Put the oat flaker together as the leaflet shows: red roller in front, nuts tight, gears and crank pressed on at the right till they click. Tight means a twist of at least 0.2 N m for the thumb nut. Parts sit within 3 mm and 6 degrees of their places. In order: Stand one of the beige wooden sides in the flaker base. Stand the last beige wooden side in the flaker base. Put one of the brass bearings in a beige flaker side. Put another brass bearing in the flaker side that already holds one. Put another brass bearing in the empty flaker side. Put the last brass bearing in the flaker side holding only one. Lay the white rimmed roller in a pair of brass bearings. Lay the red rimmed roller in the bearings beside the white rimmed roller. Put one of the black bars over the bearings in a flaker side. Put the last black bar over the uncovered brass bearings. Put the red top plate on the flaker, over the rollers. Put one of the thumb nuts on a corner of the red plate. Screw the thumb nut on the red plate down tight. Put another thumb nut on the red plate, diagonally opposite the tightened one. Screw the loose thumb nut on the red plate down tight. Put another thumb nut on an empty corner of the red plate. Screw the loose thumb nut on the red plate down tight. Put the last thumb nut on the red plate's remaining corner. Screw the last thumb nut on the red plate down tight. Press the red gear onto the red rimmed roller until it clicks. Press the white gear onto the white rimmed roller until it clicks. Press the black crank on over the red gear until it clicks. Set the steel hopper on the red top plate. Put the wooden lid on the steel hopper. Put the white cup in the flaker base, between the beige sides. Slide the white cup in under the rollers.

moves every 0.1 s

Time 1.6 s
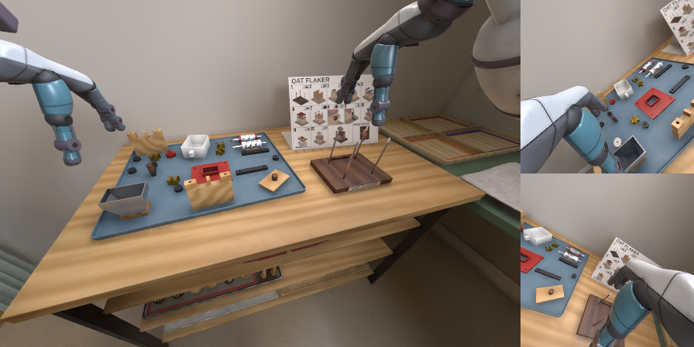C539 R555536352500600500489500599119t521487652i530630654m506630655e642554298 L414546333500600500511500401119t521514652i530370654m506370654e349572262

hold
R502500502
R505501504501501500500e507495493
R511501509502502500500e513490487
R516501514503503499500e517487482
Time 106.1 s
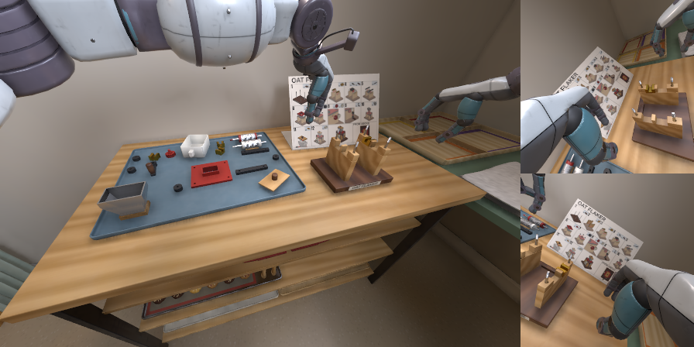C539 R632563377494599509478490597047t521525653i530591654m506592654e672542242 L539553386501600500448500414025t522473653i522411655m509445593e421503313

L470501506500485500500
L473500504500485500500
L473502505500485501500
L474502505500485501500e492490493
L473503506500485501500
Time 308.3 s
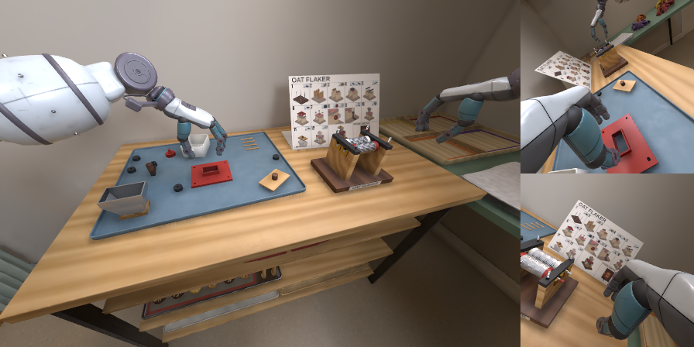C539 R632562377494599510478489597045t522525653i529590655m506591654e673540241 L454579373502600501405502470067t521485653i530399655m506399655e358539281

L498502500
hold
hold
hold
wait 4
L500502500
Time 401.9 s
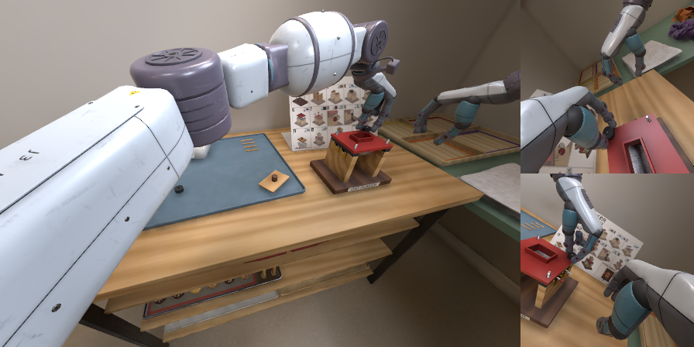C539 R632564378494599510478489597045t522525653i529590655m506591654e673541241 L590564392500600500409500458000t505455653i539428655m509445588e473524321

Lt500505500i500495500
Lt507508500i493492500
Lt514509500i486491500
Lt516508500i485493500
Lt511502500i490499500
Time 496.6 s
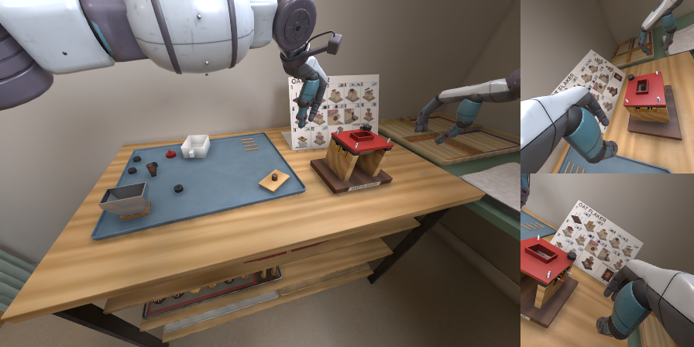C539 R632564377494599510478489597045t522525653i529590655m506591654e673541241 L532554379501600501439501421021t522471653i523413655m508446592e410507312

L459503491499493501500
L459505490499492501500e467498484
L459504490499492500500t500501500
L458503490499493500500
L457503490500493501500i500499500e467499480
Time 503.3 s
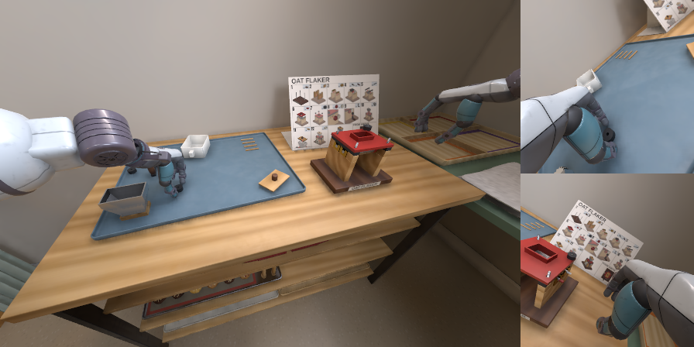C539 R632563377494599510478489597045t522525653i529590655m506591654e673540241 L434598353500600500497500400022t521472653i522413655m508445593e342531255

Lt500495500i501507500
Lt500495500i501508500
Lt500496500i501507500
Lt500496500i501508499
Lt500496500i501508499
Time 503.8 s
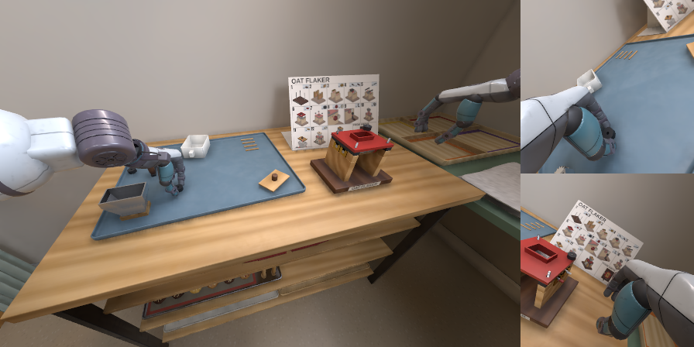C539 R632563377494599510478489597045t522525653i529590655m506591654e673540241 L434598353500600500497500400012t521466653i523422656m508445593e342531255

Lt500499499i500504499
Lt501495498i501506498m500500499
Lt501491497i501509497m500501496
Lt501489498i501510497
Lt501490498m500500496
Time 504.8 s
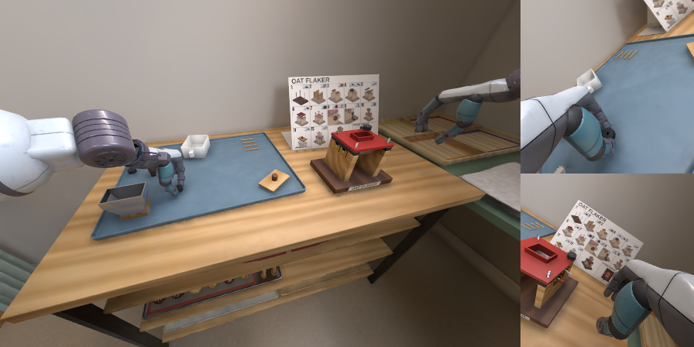C539 R632563377494599510478489597045t522525653i529590655m506591654e673540241 L434598353500600500497500400010t521465653i524424655m509446584e342531255

hold
L500499499m500500496
L500498499
L500496500m500499498
L500494500
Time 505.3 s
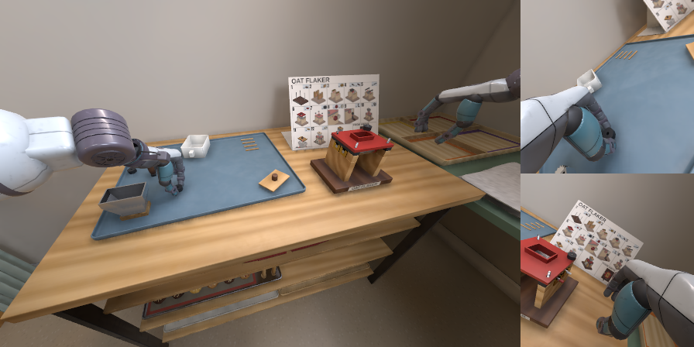C539 R632563377494599510478489597045t522525653i529590655m506591654e673540241 L434598353500600500497500400010t521465653i524424655m509445579e342531255

L500492500
L500491499
L500492499
L501494499
L500496500
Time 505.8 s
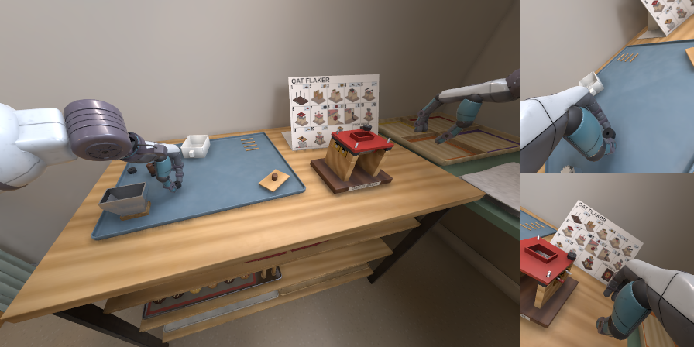C539 R632563377494599510478489597045t522525653i529590655m506591654e673540241 L434594353500600500497500400010t521465653i524424655m509445579e342530254

hold
L499499501
hold
hold
hold
L502495500500501500500
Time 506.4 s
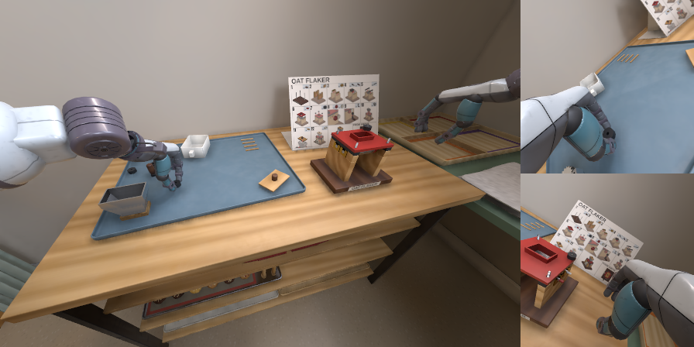C539 R632563377494599510478489597045t522525653i529590655m506591654e673540241 L434593353500600500497500400010t521465653i524424655m509445579e342530254

Re500500501 L505488500500502500500e502492501
L509479501500504500500
L513471501500506500500
L519467501500507500500
L523466501500508500500e509483511
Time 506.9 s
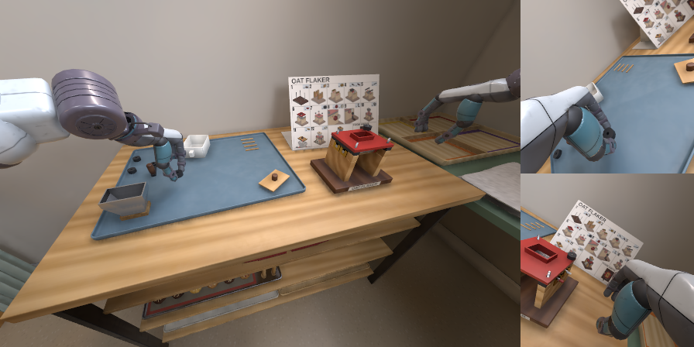C539 R632563377494599510478489597045t522525653i529590655m506591654e673540241 L439581353500600500488500401010t521465653i524424655m509445579e344525256

L526472502499509500500
L528478502499510500500
L531482504500511499500
L534485505500511499500e515489521
L537486505500511500500
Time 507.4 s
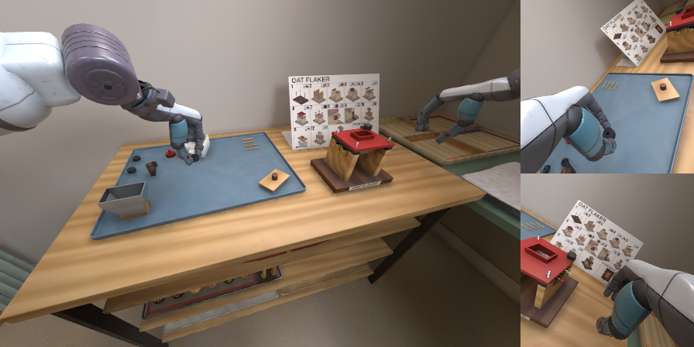C539 R632563377494599510478489597045t522525653i529590655m506591654e673540241 L455569355500600500470500405010t521465653i524424655m509445579e350518266

L539487504500511500500
L541490503500511499500e521490524
L542491503500510499500
L544492503500510500500
L546491504500511500500e527492528
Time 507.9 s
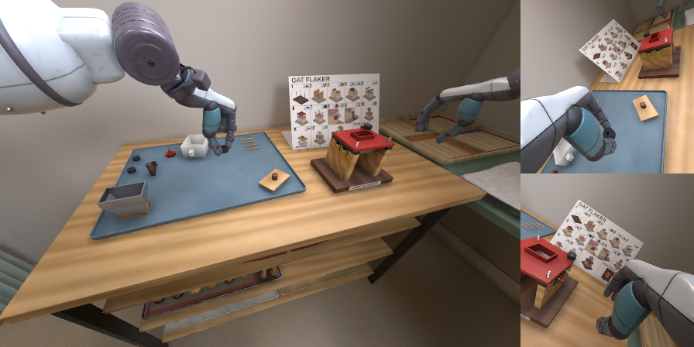C539 R632563377494599510478489597045t522525653i529590655m506591654e673540241 L477563357499600500452499412010t521465653i524424655m509445579e362512279

L547492504500511499500
L547491504500511499500e529492526
L547492502500511499500
L547491502501511499500
L547495502500510500500e532497524
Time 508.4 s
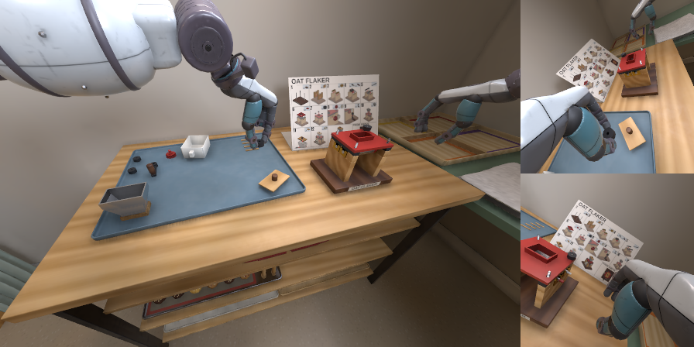C539 R632564377494599510478489597045t522525653i529590655m506591654e673540241 L502560359500600500435500424010t521465653i524424655m509445579e378509294

L546496503500510500500
L547496503500511499500e534499522
L547496502501511499500
L545496501501511499500
L544496500500511499500e535502518
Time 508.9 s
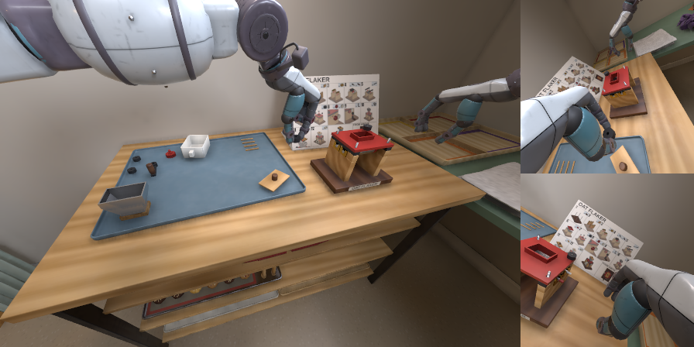C539 R632563377494599510478489597045t522525653i529590655m506591654e673540241 L526557360500600500422500438010t521465653i524424655m509445579e397509306

L543496501500511499500
L543495501500512500500
L543496501500512500500e538506516
L544497502501511499500
L544498503501511499500e540506513
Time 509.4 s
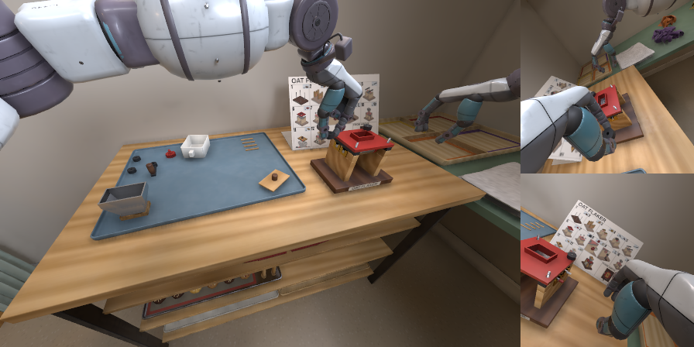C539 R632563377494599510478489597045t522525653i529590655m506591654e673540241 L550555361500600500410500456010t521465653i524424655m509445579e418511315

L543501504500510500500
L539503504500508500500
L532508504500505499500e530508507
L522508503501503499500
L514505502501502499500
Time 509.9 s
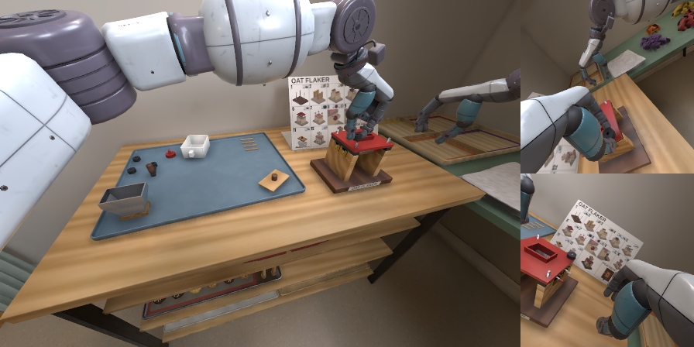C539 R632564377494599510478489597045t522525653i529590655m506591654e672540241 L568557363500600499405499468010t521465653i524424655m509445579e436515320

L506502500
hold
L500500500
hold
hold
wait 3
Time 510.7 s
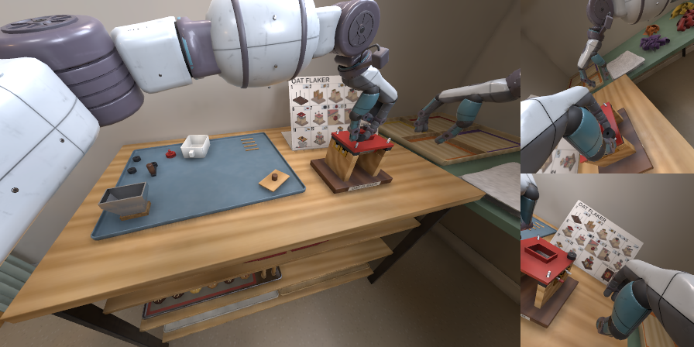C539 R632563377494599510478489597045t522525653i529590655m506591654e673540241 L570558363500600500405500469010t521465653i524424655m509445579e438515320

Lt503490498i501508498m500499500
hold
hold
L500501500
hold
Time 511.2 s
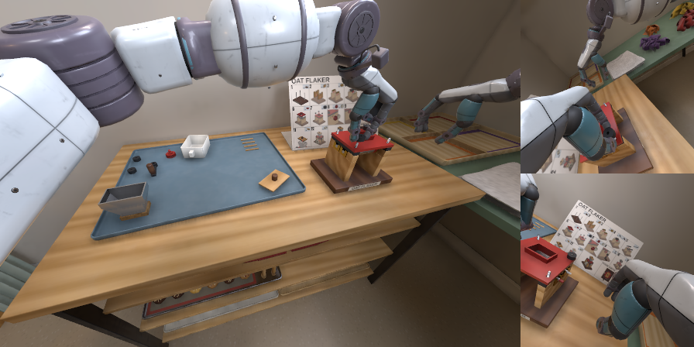C539 R632563377494599510478489597045t522525653i529590655m506591654e673540241 L570558363500600500405500469010t523464653i524424655m509444579e437515320

L500502500
L501502500
L500503500
L500503500
L499503500t500491498i501510497
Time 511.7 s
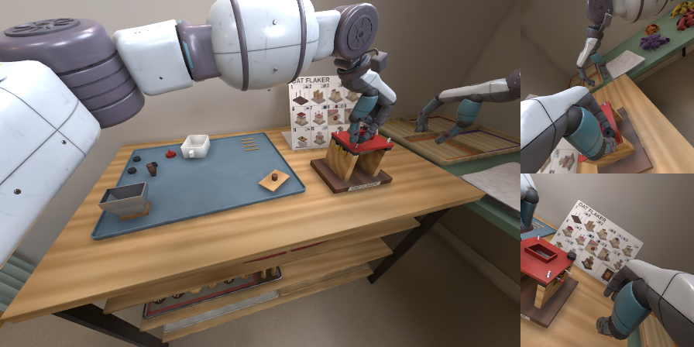C539 R632563377494599510478489597045t522525653i529590655m506591654e673540241 L570560363500600500405500469008t523463653i524425655m509444579e437516320

hold
L500502500
L500502500
L500502500
L499501500
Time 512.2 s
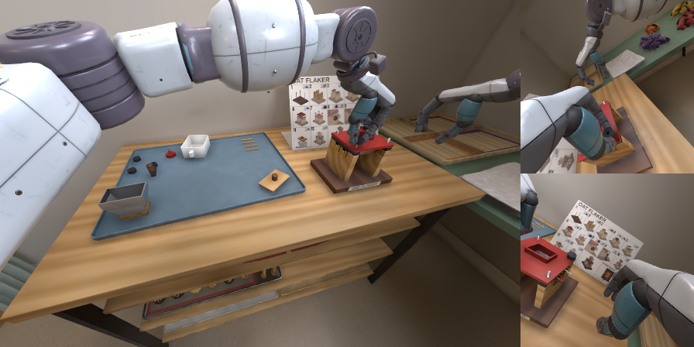C539 R632563377494599510478489597045t522525653i529590655m506591654e673540241 L570560363500600500405500469008t522463653i524426655m509444579e437517321

L499502500
hold
L500502500
hold
L499502500
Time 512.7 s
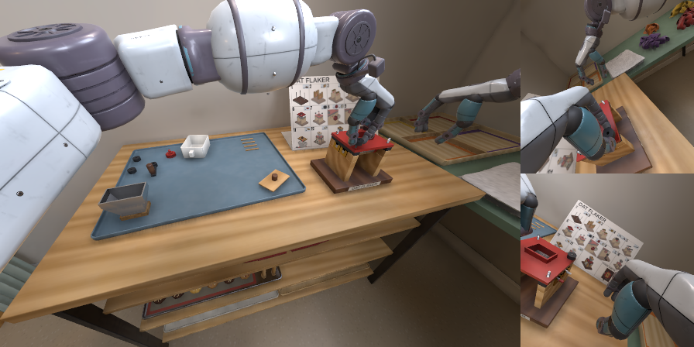C539 R632563377494599510478489597045t522525653i529590655m506591654e673540241 L570561363500600500405500469008t522463653i524425655m509444579e437517321

L499502500
L500502500
L500499500
hold
hold
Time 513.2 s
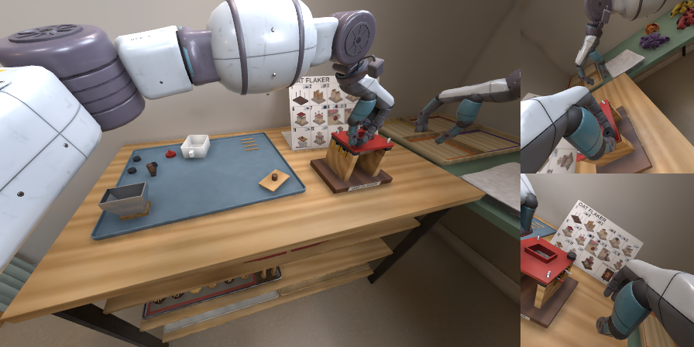C539 R632563377494599510478489597045t522525653i529590655m506591654e673540241 L570561363500600500405500469008t522463653i524425655m509444579e437518321

hold
hold
hold
hold
L500500500
hold
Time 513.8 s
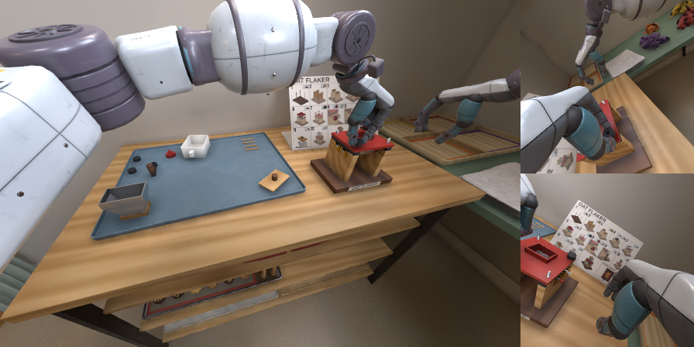C539 R632563377494599510478489597045t522525653i529590655m506591654e673540241 L570562363500600500405500469008t522463653i524425655m509444579e437518321

L500501500
hold
L500501500
L500501500
L500502500
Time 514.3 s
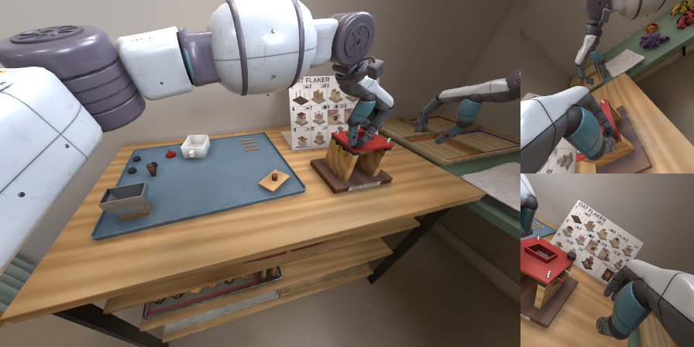C539 R632563377494599510478489597045t522525653i529590655m506591654e673540241 L570562363500600500405500469008t522463653i524425655m509444579e437518321

L500502500
L500502500
L500501501
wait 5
Lt501496499i501504499m500500501
Lt500504500i500496500m500500503
Lt500505500i500495500
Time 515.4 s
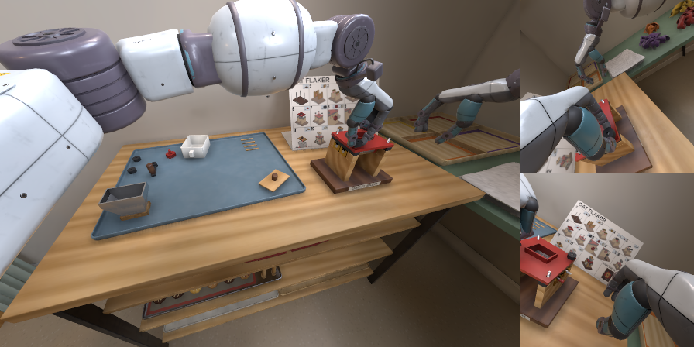C539 R632563377494599510478489597045t522525653i529590655m506591654e673540241 L570563363500600500405500469009t522463653i524425655m509444579e437518321

Lm500500503
Lm500500503
hold
Lt500499500i500501500m500500502
Lt500496500i500504500m500500502
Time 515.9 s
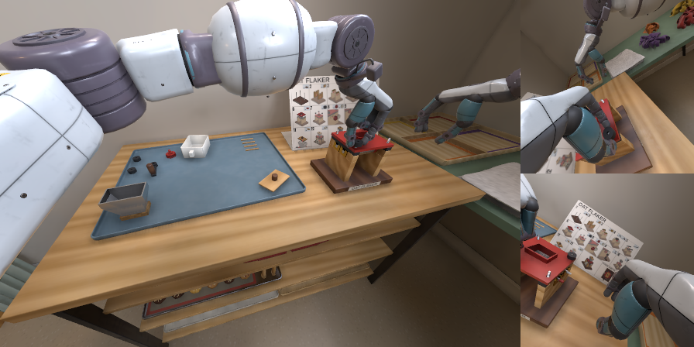C539 R632563377494599510478489597045t522525653i529590655m506591654e673540241 L570563363500600500405500469015t522467653i524421655m509444584e437518321

Lt501491499i501509499
Lt501488498i501512498
Lt499489498i502511497m500500501
Lt498490498
Lt497489498i504511497
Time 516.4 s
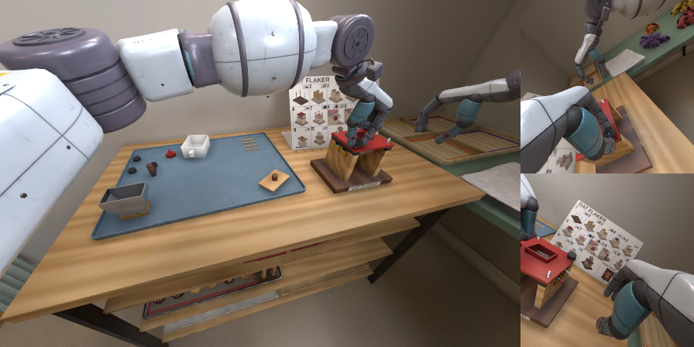C539 R632563377494599510478489597045t522525653i529590655m506591654e673540241 L570563363500600500405500469010t520464653i524424655m509444586e437518321

Lt496489498i504511497m500500501
L500500500t496487498i505512497
Lt496487498i505513497
Lt497486498i505513497
Lt498486498i503514497
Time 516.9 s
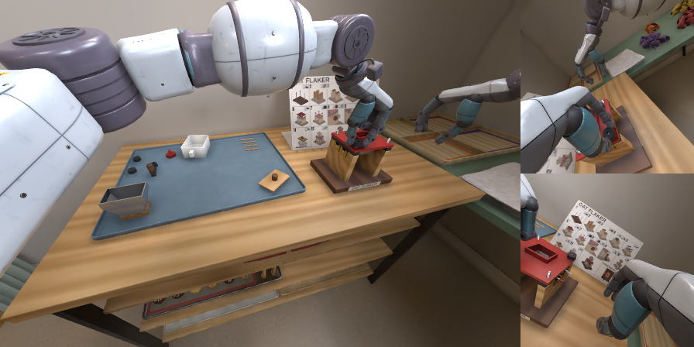C539 R632563377494599510478489597045t522525653i529590655m506591654e673540241 L570563363500600500405500469004t511461653i535428655m509444587e437518321

Lt500486499
Lt497495499i502504499
Lt496498499i503501499
Lt496500499i503500499
Lt501503500i500497500
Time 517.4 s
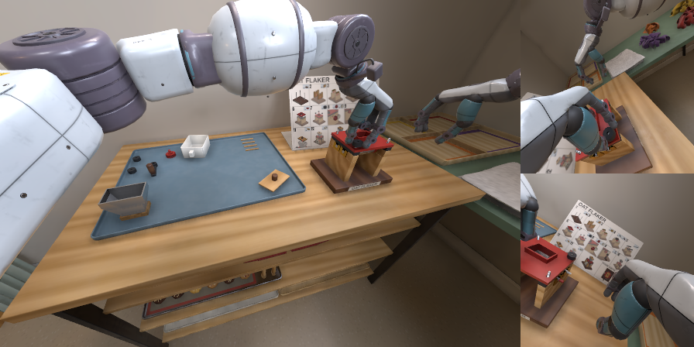C539 R632563377494599510478489597045t522525653i529590655m506591654e673540241 L570563363500600500405500469000t504458652i540430655m509444587e437518321

Lt507508500i493493500
Lt513509500i487491500
Lt514507500i486494500
Lt511501500i491500500
Lt506495499i497506499
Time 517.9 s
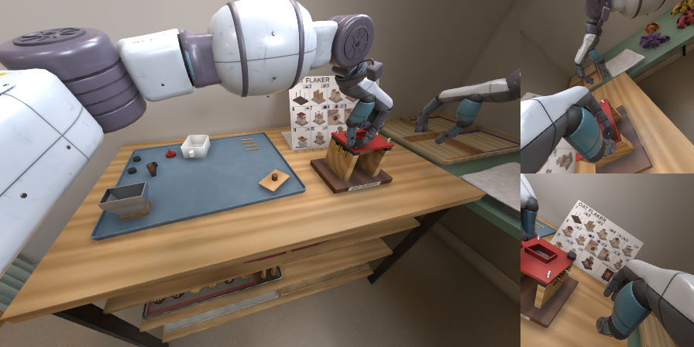C539 R632563377494599510478489597045t522525653i529590655m506591654e673540241 L570563363500600500405500469013t521466653i525422655m509444587e437518321

Lt503490499i500511498
Lt500489498i501511497
Lt499489498
Lt498489498i502511497
Lt497489498i504511497
Lt496488498i505512497
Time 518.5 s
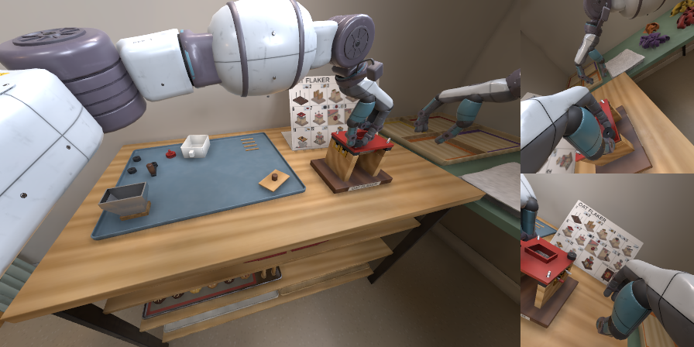C539 R632563377494599510478489597045t522525653i529590655m506591654e673540241 L570563363500600500405500469010t518464653i527424655m509444587e437518321

Lt496487498i506513497
Lt496486498i505513497
Lt497485498i503514497
Lt499485498i501514497
Lt497494499i503505499
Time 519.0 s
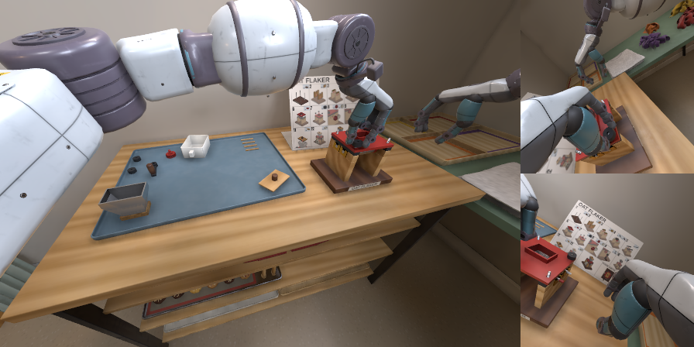C539 R632563377494599510478489597045t522525653i529590655m506591654e673540241 L570562363500600500405500469002t508459653i537429656m509444587e437518321

Lt497497500i503503499
Lt496499500i504500499
Lt498502500i501498499
Lt504506500i496494500
Lt511509500i489492500
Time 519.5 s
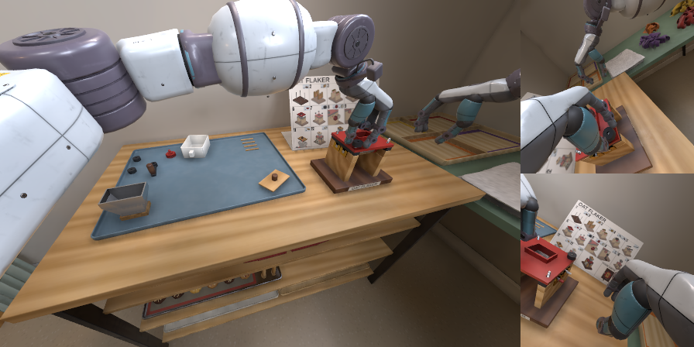C539 R632563377494599510478489597045t522525653i529590655m506591654e673540241 L570563363500600500405500469006t507461653i538426655m509444587e437518321

Lt515508500i486493500
Lt513504499i489497499
Lt507497499i494503499
Lt503491499i498509499
Lt502489498i500511498
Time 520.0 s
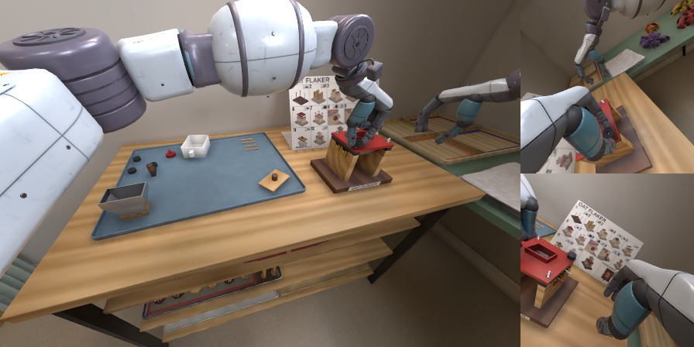C539 R632563377494599510478489597045t522525653i529590655m506591654e673540241 L570563363500600500405500469011t521465653i524424655m509444587e437518321

Lt500489498i502511498
Lt499489498
Lt498489498i504511497
Lt497488498i505511497
L500501500t496487498i506512497
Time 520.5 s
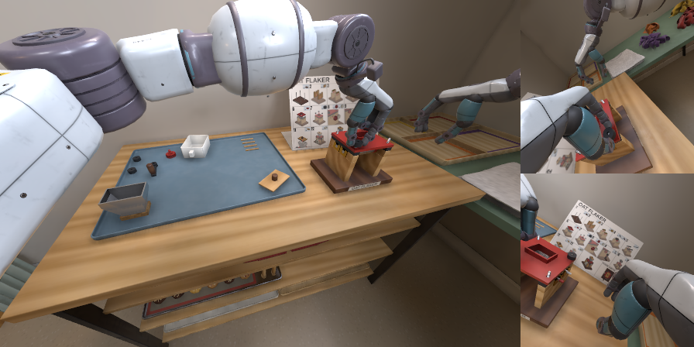C539 R632563377494599510478489597045t522525653i529590655m506591654e673540241 L570563363500600500405500469009t517464653i529425655m509444587e437518321

Lt496486498i505513497
Lt497485498i503514497
Lt498485498i501514497
hold
Lt497495499i502504499
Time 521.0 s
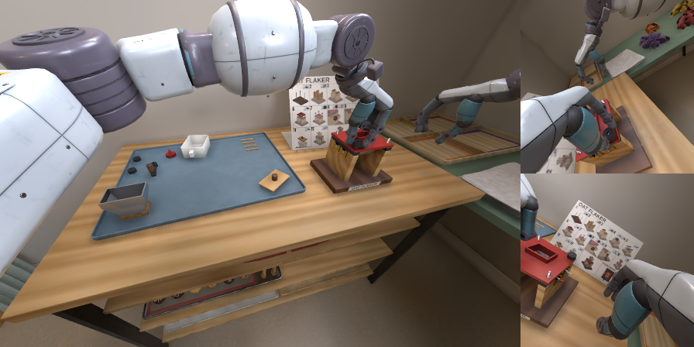C539 R632563377494599510478489597045t522525653i529590655m506591654e673540241 L570562363500600500405500469002t507459653i537430656m509444587e437518321

Lt496499499i504501499
Li504500499
Lt502504500i499496499
Lt509508500i492492500
Lt514509500i486492500
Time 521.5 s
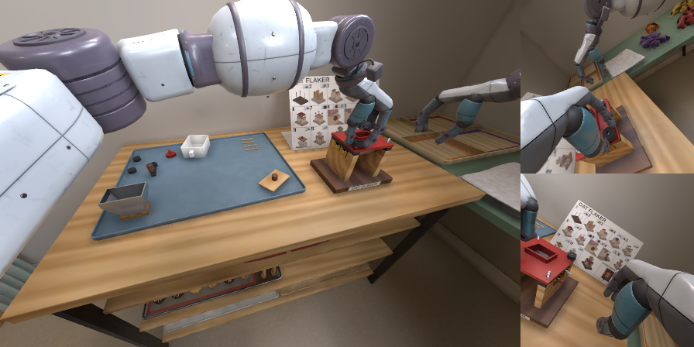C539 R632563377494599510478489597045t522525653i529590655m506591654e673540241 L570563363500600500405500469006t507461653i537426655m509444587e437518321

Lt514507500i487494500
Lt509500499i492501499
Lt505493499i497507499
Lt502489498i500511498
Lt500489499i501511498
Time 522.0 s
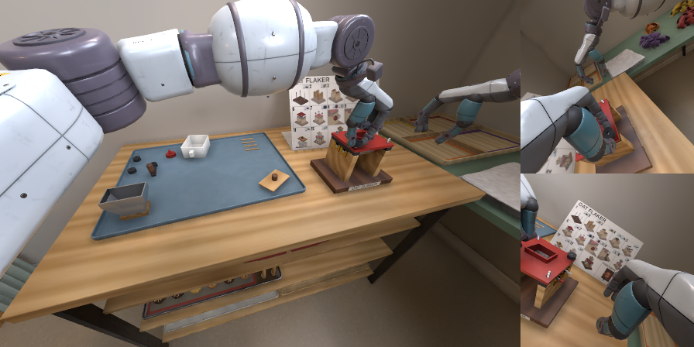C539 R632563377494599510478489597045t522525653i529590655m506591654e673540241 L570563363500600500405500469011t521465653i524424655m509444587e437518321

Lt499489498
Lt498489498i503511497
Lt497488498i504511497
Lt496488498i506512497
Lt496486498i506513497
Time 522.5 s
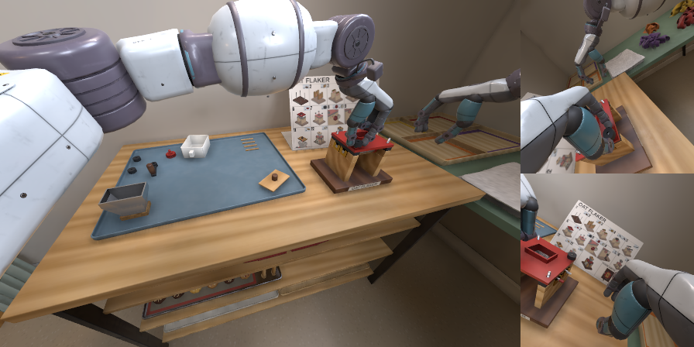C539 R632563377494599510478489597045t522525653i529590655m506591654e673540241 L570563363500600500405500469009t516464653i529425655m509444587e437518321

Lt496486498i505514497
Lt498485498i503514497
Lt500485498i501514497
Lt497494499i502505499
Lt496497499i502502499
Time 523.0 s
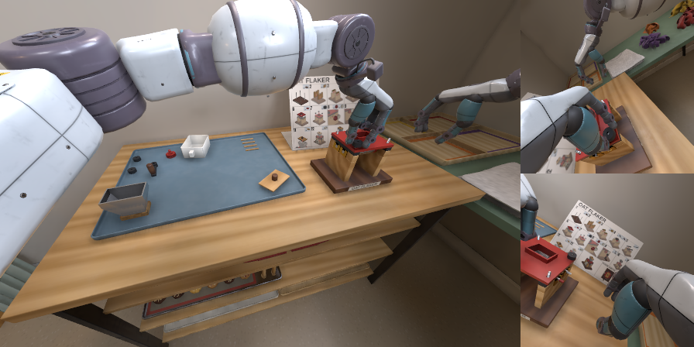C539 R632563377494599510478489597045t522525653i529590655m506591654e673540241 L570562363500600500405500469001t507459653i539430656m509444587e437518321

Lt496499500i503500499
Lt499502500i500497499
Lt506506500i495494500
Lt513509500i488492500
Lt515508500i486493500
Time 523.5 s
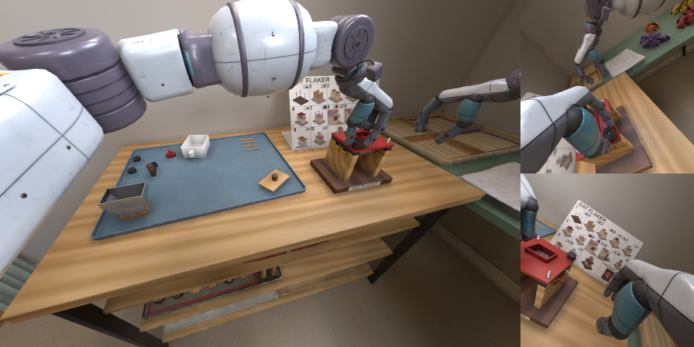C539 R632563377494599510478489597045t522525653i529590655m506591654e673540241 L570563363500600500405500469011t513465653i532423655m509444587e437518321

Lt512503499i490498499
Lt506496499i495504499
Lt503490498i499510498
Lt502488498i501512498
Lt500489498
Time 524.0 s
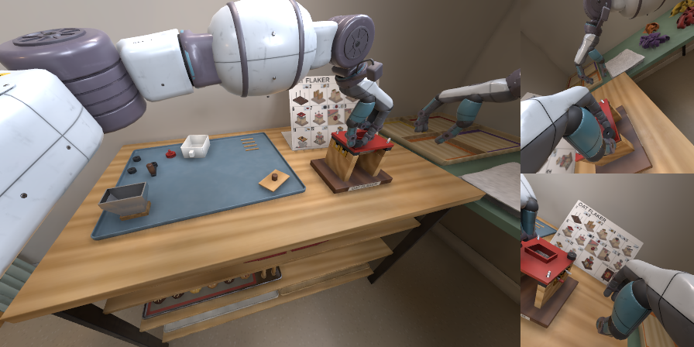C539 R632563377494599510478489597045t522525653i529590655m506591654e673540241 L570563363500600500405500469011t521465653i524423655m509444587e437518321

Lt499489498i503511497
Lt498488498i504512497
Lt496487498i505512497
Lt495486498i505513497
Lt495485498i504514497
Lt497485498i503514497
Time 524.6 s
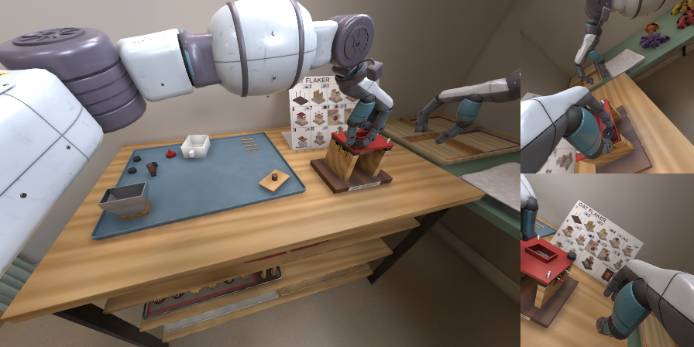C539 R632563377494599510478489597045t522525653i529590655m506591654e673540241 L570563363500600500405500469007t512463653i532426656m509444587e437518321

Lt500485498i502514497
Lt502486498
Lt498497500i503502499
Lt496500500i503499499
Lt497501500i502498499
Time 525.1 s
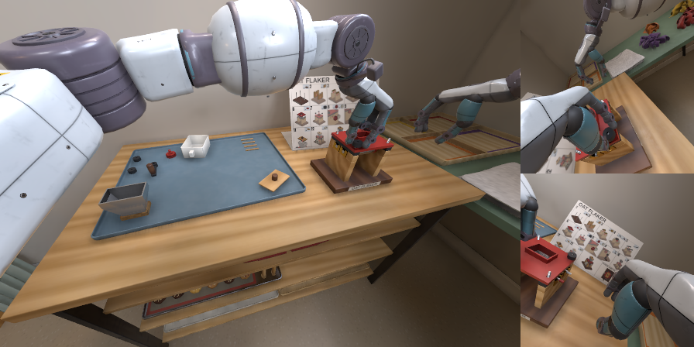C539 R632563377494599510478489597045t522525653i529590655m506591654e673540241 L570563363500600500405500469001t505458653i539430655m509444587e437518321

Lt502505500i497495500
Lt510508500i491492500
Lt515508500i486492500
Lt514505500i488496500
Lt509499499i493502499
